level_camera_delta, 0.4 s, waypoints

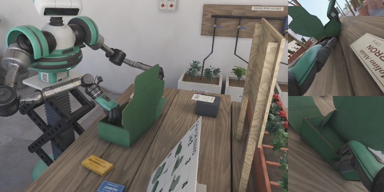R -151 581 1026, 1 100 -1, 96 -1 -26, 0, tips 16 39 124, 21 52 126, 6 49 125, -12 46 120, -28 48 110. L 35 643 1331, -11 92 -38, 27 39 88, 29, tips 55 -104 74, 27 -143 97, 4 -153 102, -17 -145 98, -40 -123 86. Base. Camera 1406, 0 41 91, 100 0 0

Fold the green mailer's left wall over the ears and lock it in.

R499504501500500501500t499533482i498477488m499490494r501498500l500500500 L494470472500500500499t500500500i500500500m499500500r500501501 B500500500
